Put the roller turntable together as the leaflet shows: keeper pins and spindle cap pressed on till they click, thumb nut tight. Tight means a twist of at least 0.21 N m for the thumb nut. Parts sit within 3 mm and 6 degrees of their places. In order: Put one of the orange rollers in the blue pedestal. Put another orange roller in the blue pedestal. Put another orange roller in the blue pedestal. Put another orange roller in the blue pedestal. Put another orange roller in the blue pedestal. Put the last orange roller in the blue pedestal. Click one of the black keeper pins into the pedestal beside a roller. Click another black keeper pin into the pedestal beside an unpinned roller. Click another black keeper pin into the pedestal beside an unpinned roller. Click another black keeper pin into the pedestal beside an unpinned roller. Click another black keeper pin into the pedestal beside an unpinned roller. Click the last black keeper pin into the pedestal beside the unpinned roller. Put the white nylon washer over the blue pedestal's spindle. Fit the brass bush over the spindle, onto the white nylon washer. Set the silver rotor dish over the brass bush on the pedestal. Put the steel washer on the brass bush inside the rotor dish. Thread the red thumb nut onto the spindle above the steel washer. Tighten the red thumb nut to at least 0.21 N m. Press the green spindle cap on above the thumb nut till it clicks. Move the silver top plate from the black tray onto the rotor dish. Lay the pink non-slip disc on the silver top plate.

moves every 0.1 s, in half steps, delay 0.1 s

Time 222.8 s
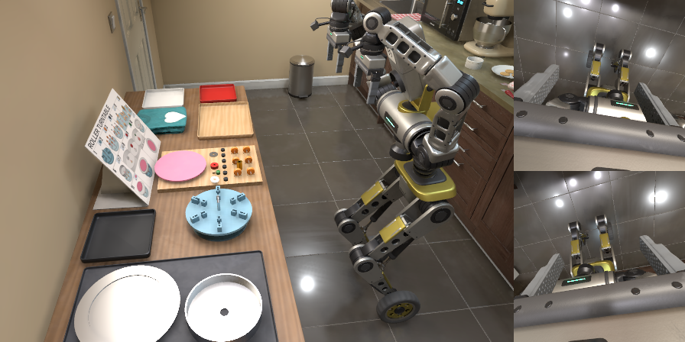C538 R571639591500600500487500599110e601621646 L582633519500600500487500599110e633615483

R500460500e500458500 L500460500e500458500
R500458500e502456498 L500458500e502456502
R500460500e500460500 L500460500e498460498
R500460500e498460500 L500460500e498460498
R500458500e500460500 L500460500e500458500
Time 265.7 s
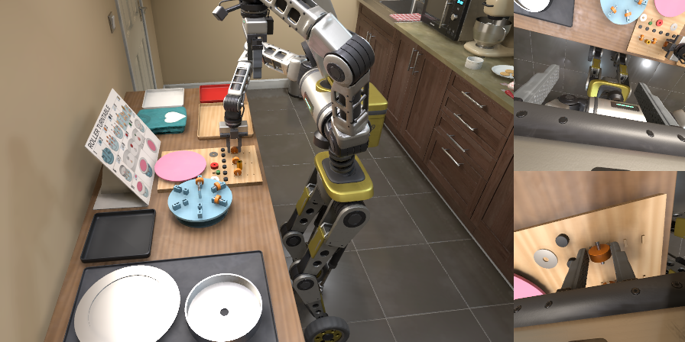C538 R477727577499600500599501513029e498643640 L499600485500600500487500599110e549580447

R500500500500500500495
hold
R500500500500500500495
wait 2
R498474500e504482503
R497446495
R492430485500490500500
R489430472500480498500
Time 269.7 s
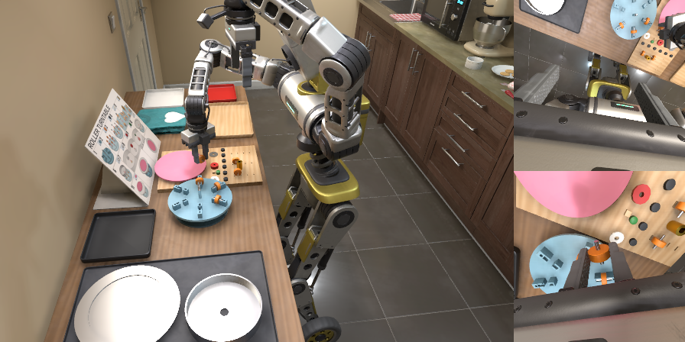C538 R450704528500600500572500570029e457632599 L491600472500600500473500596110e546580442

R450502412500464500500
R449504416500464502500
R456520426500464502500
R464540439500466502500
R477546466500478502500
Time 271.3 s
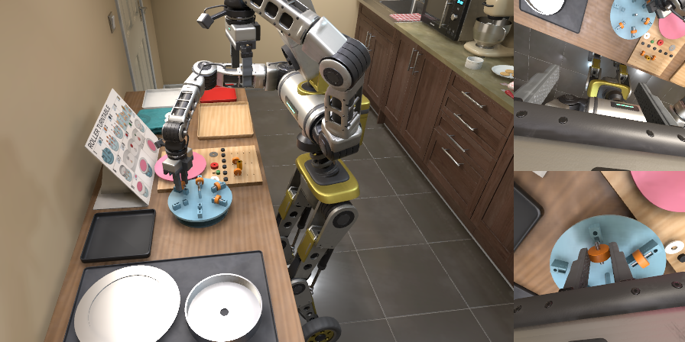C538 R436715504500600500539500592029e453642572 L491600472500600500473500596110e546580442

R500512500
R500506500
R500502500500502500500
hold
hold
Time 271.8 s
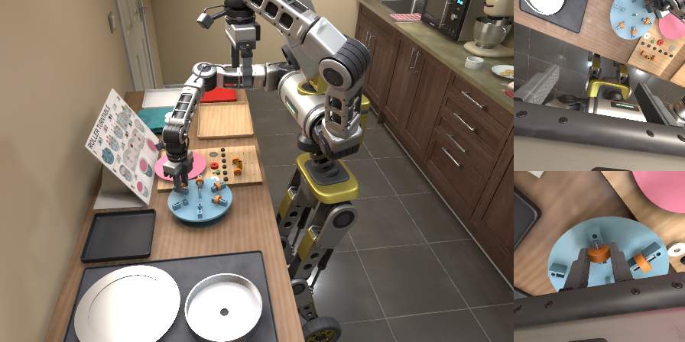C538 R436717504500600500540500592029e453643572 L491600472500600500473500596110e546580442

hold
R500502500
R500508500500498500500
R500512500
R500510500
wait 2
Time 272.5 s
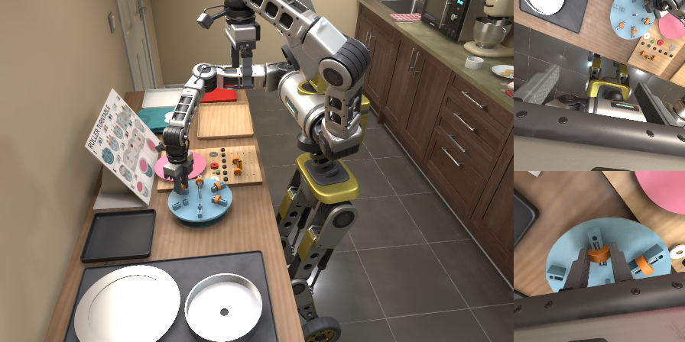C538 R436718504500600500539500592029e453644572 L491600472500600500473500596110e546580442

R500502500500500500515
R500502500500500500509
hold
hold
hold
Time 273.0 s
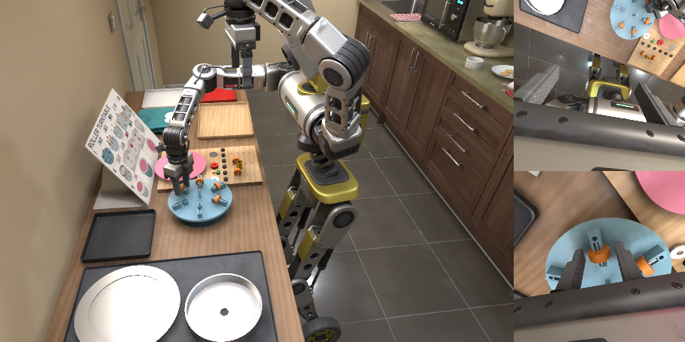C538 R436719504500600500539500592044e453644572 L491600472500600500473500596110e546580442

R500498500500500500504
hold
hold
hold
hold
R498476500
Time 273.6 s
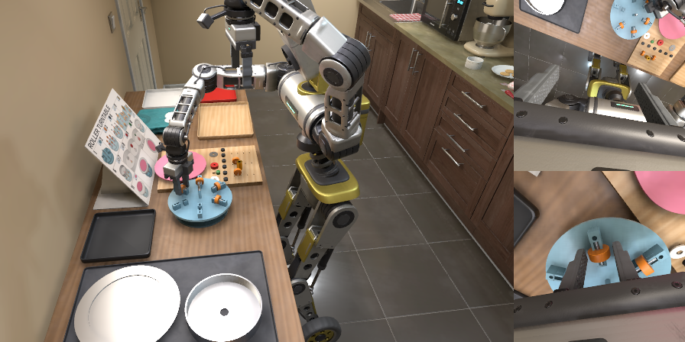C538 R436718504500600500539500592038e453644572 L491600472500600500473500596110e546580442

R502452502500504500500
R515442517500516500500
R530448538500528500500e502456545
R545468556500532500500
R557490569500534500500
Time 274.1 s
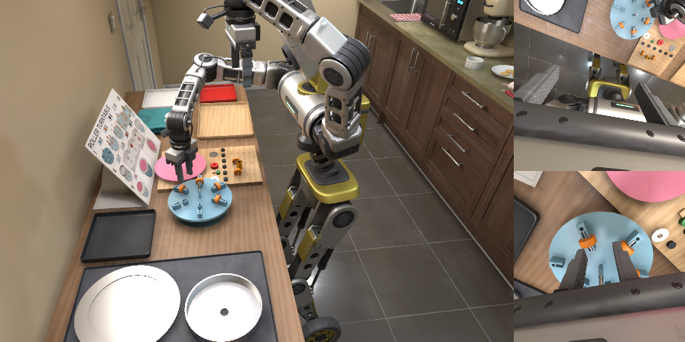C538 R440706510500600500552500586038e453637577 L491600472500600500473500596110e546580442

R561500571500534498500
R559500571500534498500
R557500571502534498500
R559502573502536498500
R559502573500536500500e525490569
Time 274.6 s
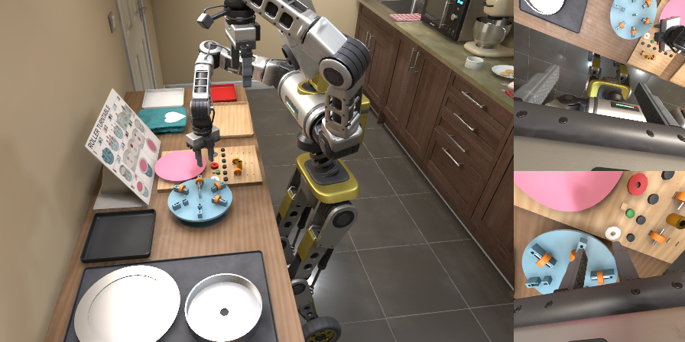C538 R456706529500600500576500565038e456632597 L491600472500600500473500596110e546579442

R559502573500534500500
R559500573500534498500
R561502573502534498500
R559510573502534500500
R555524568500534500500
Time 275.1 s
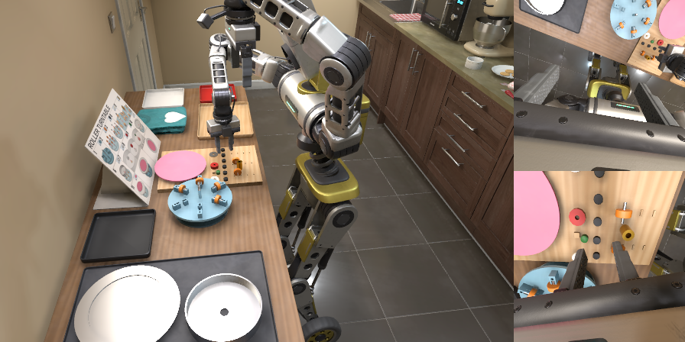C538 R473707552499600500594501534038e467633621 L491600472500600500473500596110e546579442

R540550549500534498500
R523568530500532498500e509532516
R510556512502520498500
R506532503
R502512500500500500500
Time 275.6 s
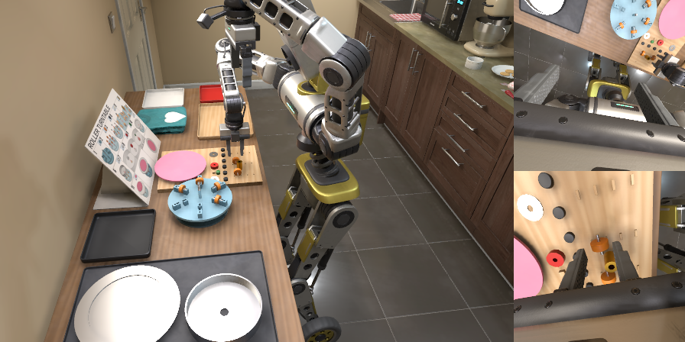C538 R479720559500600501599499512038e469640626 L491600472500600500473500596110e546580442

R500504500
hold
hold
R500514498500500502500
R500526498
R498532498
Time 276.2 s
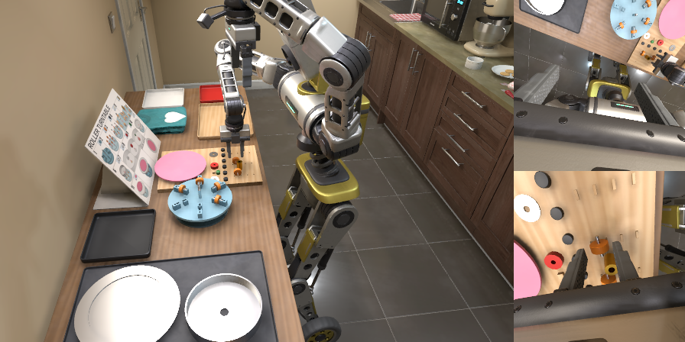C538 R479722559500600500599500512038e469641626 L491600472500600500473500596110e546580442

R499528496
R501516496
hold
hold
R500500500500498502495
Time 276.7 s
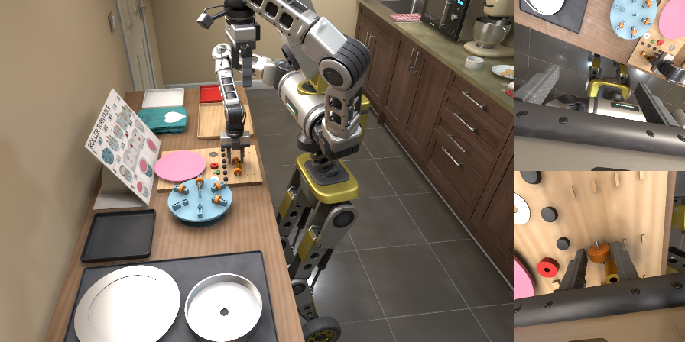C538 R479727558500600500599500512038e467644624 L491600472500600500473500596110e546580442

hold
R500500500500500500495
hold
R500500500500500500495
hold
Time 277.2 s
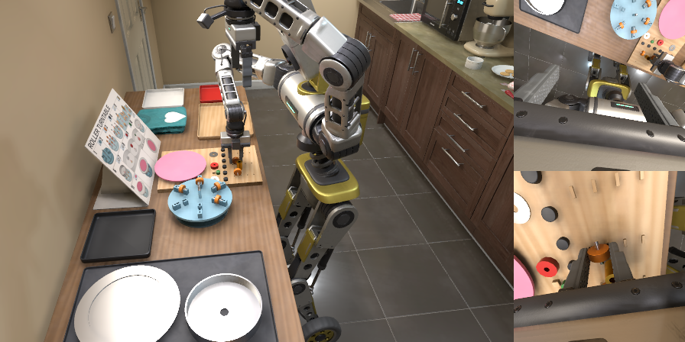C538 R479727558499600500599501513029e467644624 L491600472500600500473500596110e546580442

R500500502500500500495
hold
R500500500
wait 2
R498476500
R498450498500502500500
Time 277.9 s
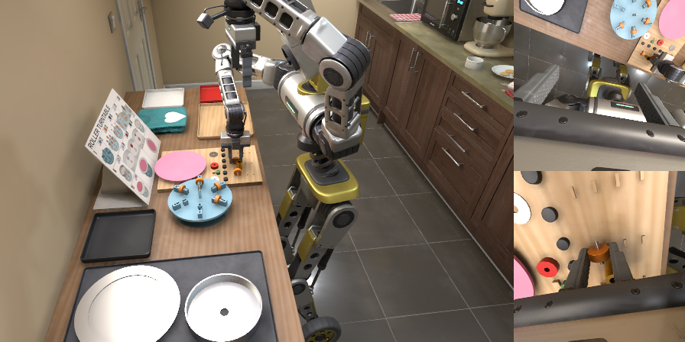C538 R479727559499600500599501513029e467644624 L491600472500600500473500596110e546580442

R495430493500512500500
R492418488500522498500e508456501
R484418473500528498500
R475428455500528500500
R464448439500528500500
